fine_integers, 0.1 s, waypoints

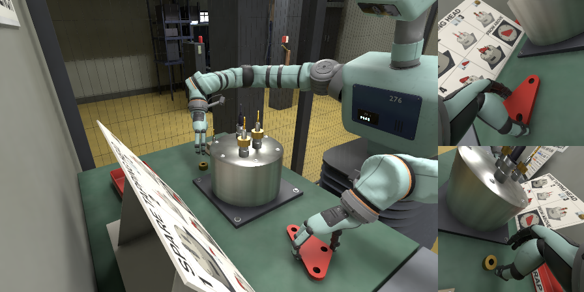R 591 -265 80, 0 0 -100, 50 87 0, 45, tips 12 11 104, 18 68 106, 3 68 105. L 527 160 17, -1 -3 -100, -94 34 0, 64, tips 13 -3 105, 18 -79 105, 4 -79 106. Base. Camera 848 386 429, -39 -81 -44, -89 45 -3
59077,-26528,8026,-8076,-30353,-21,4473,1219,1074,10428,1823,6840,10564,322,6774,10491,52668,15971,1657,17869,-25563,285,6352,1284,-298,10491,1775,-7889,10538,350,-7931,10571,0,0,0

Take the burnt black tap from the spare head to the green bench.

59077,-26528,13026,-7949,-30361,-14,4439,1223,1063,10428,1821,6860,10565,328,6747,10486,52647,16047,1640,17864,-25557,316,4850,1443,-3607,9996,1779,-5764,10546,372,-6753,10483,-3,0,3
